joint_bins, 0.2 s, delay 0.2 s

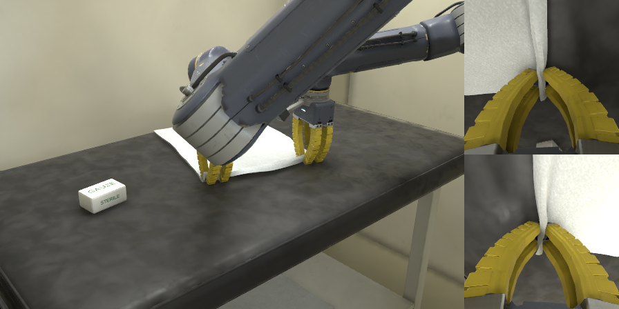R joints 54 -2 -85 66 82 -96 9, 549 111 5, 3 0 -100, 100 0 3, 3. L joints 26 37 -36 88 78 -108 -29, 549 358 5, 3 0 -100, -100 1 -3, 4. Camera -363 757 474, 83 -40 -38, -44 -90 0

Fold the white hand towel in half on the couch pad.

131 133 126 149 138 115 148 0 124 136 131 147 141 115 143 12
